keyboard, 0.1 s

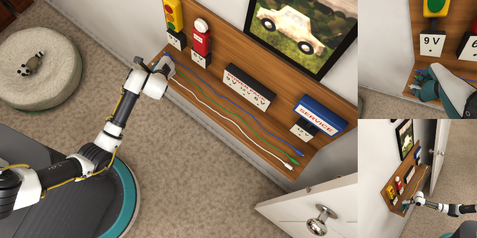R -171 1075 590, -46 79 41, 70 3 72, 1, tips 15 35 125, 17 58 125, 6 44 69, -10 41 61, -22 40 56. Base. Camera 1105, -7 95 32, 100 7 0

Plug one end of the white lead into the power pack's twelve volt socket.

> a3 f2 s3 k1 x1 thumb 2 0 0 little 1 1 -1
